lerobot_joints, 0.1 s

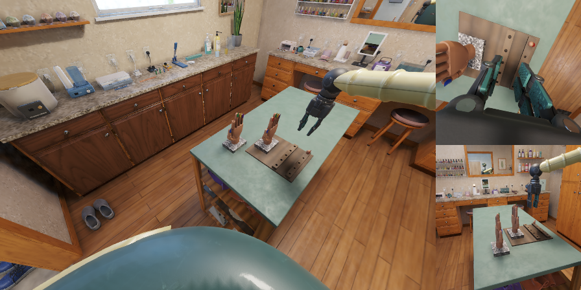R joints 113 11 61 79 -60 -69 -117, 829 104 202, 0 7 -100, -11 -99 -7, 34. Torso joints 655. Base. Camera 112 52 685, 54 45 -72, 64 -77 0
{"j1.pos": 112.5, "j2.pos": 10.5, "j3.pos": 60.8, "j4.pos": 78.5, "j5.pos": -60.0, "j6.pos": -69.0, "j7.pos": -116.6, "grip.pos": 30, "t1.pos": 655.0, "forward.pos": 0.0, "left.pos": 0.0, "turn_left.pos": 0.0}

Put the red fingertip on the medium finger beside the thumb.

{"j1.pos": 110.1, "j2.pos": 12.3, "j3.pos": 58.4, "j4.pos": 77.7, "j5.pos": -61.4, "j6.pos": -66.5, "j7.pos": -119.3, "grip.pos": 30, "t1.pos": 655.0, "forward.pos": 0.1, "left.pos": 0.0, "turn_left.pos": 0.0}
